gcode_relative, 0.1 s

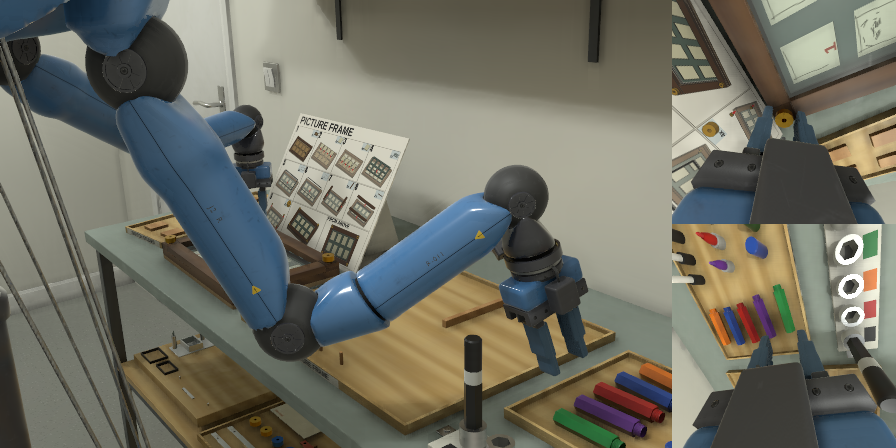R 445 -551 975, 21 -19 -96, -95 21 -25, 38. L 664 426 907, 0 0 -100, -73 68 0, 33. Base. Camera -361 -1065 1470, 62 72 -31, 75 -66 -5

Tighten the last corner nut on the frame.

T2 G91 G1 X0.0 Y0.0 Z0.0 A0.0 B-0.1 C0.9 S38.5
